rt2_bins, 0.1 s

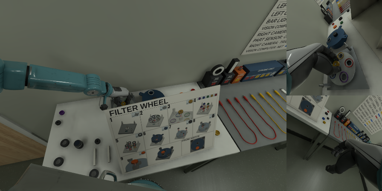R 142 -466 86, 0 0 -100, 100 0 0, 44, tips 15 17 124, 24 76 126, 7 77 125. L 485 186 48, -1 1 -100, -71 71 1, 19, tips 16 -29 125, 24 -63 126, 6 -64 126. Base. Head 10 52. Camera 122 13 617, 60 11 -79, 18 -98 0

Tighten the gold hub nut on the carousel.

0 128 128 128 128 128 128 137 128 128 128 128 128 128 128 128 128 128 128 127 128 128 155 197 128 129 128 128 127 128 128 127 128 128 128 128 128 128
